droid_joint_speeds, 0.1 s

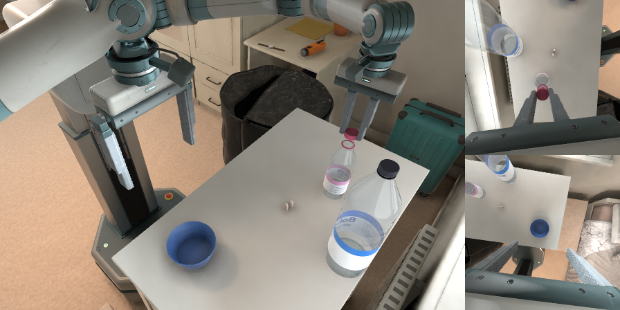R joints 107 32 -76 96 -72 110 -112, 580 -163 349, 0 0 -100, 0 -100 0, 128. L joints 101 28 -90 61 96 -99 129, 756 257 234, 0 0 -100, -100 -9 0, 31. Torso joints 798. Camera 946 -364 749, -48 51 -71, 74 67 -2

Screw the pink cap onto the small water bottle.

[0.00, 0.00, 0.00, 0.00, 0.00, 0.00, 0.00, 0.00, -0.04, 0.03, 0.00, 0.05, -0.02, 0.03, 0.02, 0.83, 0.000]
